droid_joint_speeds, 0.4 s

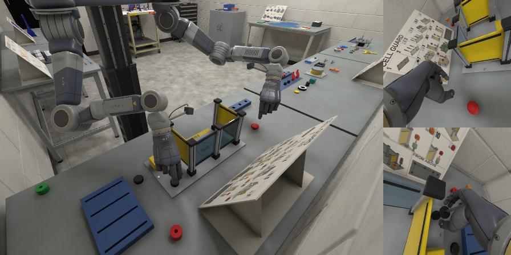R joints 25 40 -67 87 4 -85 63, 549 -114 83, -1 0 -100, 94 -34 -1, 43, tips 15 18 124, 23 76 126, 6 76 126, -10 41 60, -21 39 54. L joints 50 60 -55 55 80 -82 -67, 575 333 134, 0 0 -100, -50 86 0, 17, tips 15 -25 124, 15 -69 125, 6 -44 74, -10 -40 66, -21 -39 60. Torso joints 631. Base. Camera 875 -306 568, -60 50 -63, 64 77 0

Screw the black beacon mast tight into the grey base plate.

[0.66, 0.26, -0.30, -0.05, 1.53, 0.95, -2.32, 0.55, 0.000, 0.000, 0.000, 0.000, 0.000, 0.000, 0.000, 0.000, 0.000, 0.000, -0.005, 0.006, -0.001, 0.000, 0.004, 0.00, 0.00, 0.00, 0.00, 0.00, 0.00, 0.01, 0.83, 0.000, 0.000, 0.000, 0.000, 0.000, 0.000, 0.000, 0.000, 0.000, 0.000, 0.000, 0.000, 0.000, 0.000, 0.000, -0.003, 0.000, 0.000, 0.000]
